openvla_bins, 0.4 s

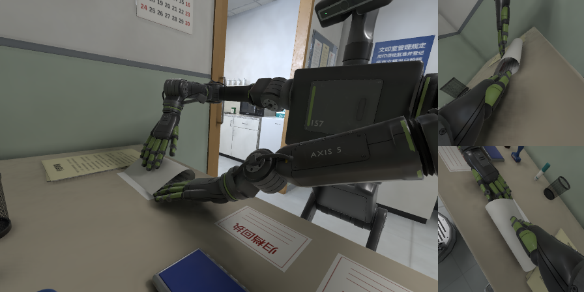R -150 33 646, 8 89 46, -36 45 -81, 29, tips 56 104 75, 26 143 98, 5 153 102, -18 144 98, -40 123 85. L -58 170 467, -30 88 36, 85 42 -32, 30, tips 56 -104 75, 27 -144 97, 5 -153 102, -18 -145 98, -40 -124 84. Camera 1055, 6 -97 -23

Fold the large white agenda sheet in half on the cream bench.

120 137 123 131 129 126 77 128 128 128 128 128 128 128 128 128 128 128 128 128 128 128 128 128 128 128 128 128 72 128 128 128 128 128 128 128 128 128 128 128 128 128 128 128
